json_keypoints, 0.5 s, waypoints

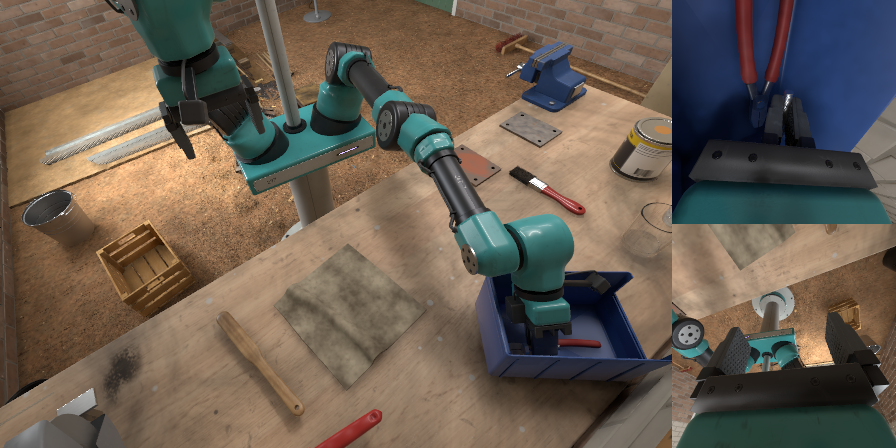R 572 -246 396, 0 0 -100, 0 -100 0, 94. L 969 102 60, 58 -14 -80, 71 -40 58, 8. Camera 1025 -245 680, -60 19 -78, 43 90 -11
{"right": {"points": [571.5, -246.4, 516.0, 571.5, -189.4, 396.0, 571.5, -303.4, 396.0]}, "left": {"points": [899.2, 118.0, 156.7, 978.6, 96.1, 68.4, 958.7, 107.4, 52.1]}}

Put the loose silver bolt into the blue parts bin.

{"right": {"points": [571.6, -246.5, 516.0, 571.6, -189.5, 396.0, 571.6, -303.5, 396.0]}, "left": {"points": [898.3, 117.2, 141.7, 972.7, 97.5, 49.1, 958.1, 105.4, 37.9]}}
